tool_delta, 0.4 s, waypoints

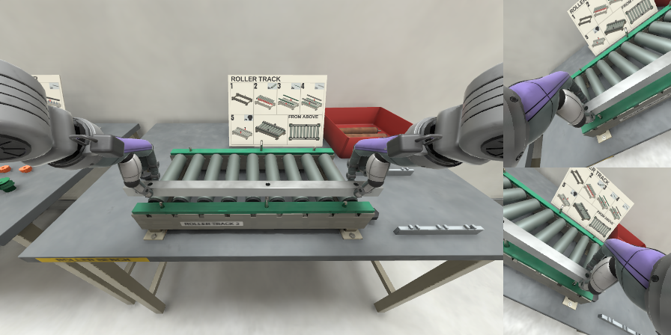R 214 246 244, 0 100 0, -1 0 100, 7, tips 16 32 124, 16 62 125, 7 45 63, -10 43 56. L -206 246 244, 1 100 0, 1 0 -100, 7, tips 16 -32 124, 15 -62 125, 7 -45 63, -10 -44 55. Base. Head 0 39. Camera 1206, 0 63 78, 100 0 0

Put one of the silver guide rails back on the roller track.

R500500502500500500493t504529488i505472487m500500500r500500500 L501500503500499500493t504472488i505528487m500501501r500500500 B500500500
